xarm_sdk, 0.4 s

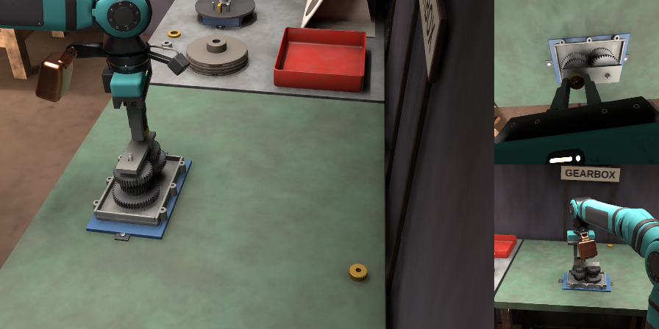R 603 -127 964, 0 0 -100, -47 -88 0, 27. Camera 379 -986 1563, 35 70 -62, 89 -46 -1
arm.set_servo_cartesian([603.0, -126.6, 964.0, 179.8, 0.0, -27.9])
arm.set_gripper_position(206)

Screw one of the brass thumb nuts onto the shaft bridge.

arm.set_servo_cartesian([602.7, -126.9, 960.5, 179.8, 0.0, -27.9])
arm.set_gripper_position(7)
